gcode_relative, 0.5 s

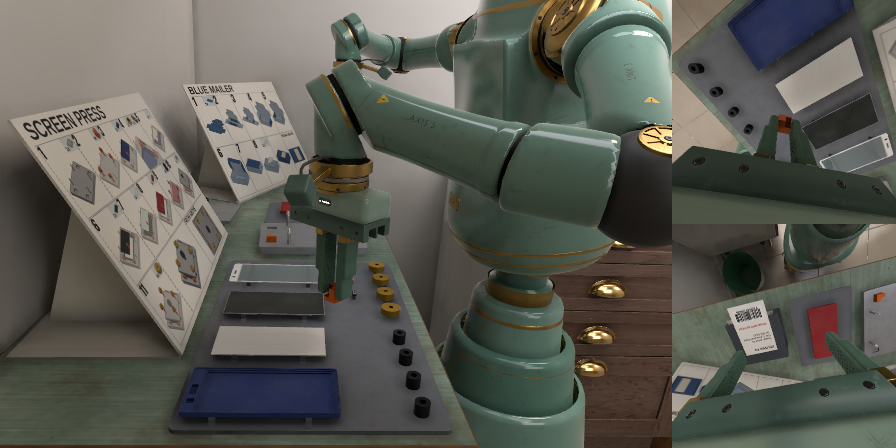R 340 -300 183, 0 0 -100, 0 100 0, 110. L 390 338 82, 0 0 -100, 71 -70 0, 17. Base. Camera 429 876 334, -6 -95 -31, -100 5 5

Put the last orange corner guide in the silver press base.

T2 G91 G1 X15.9 Y-57.4 Z1.7 A-0.2 B-0.1 C20.4 S12.6
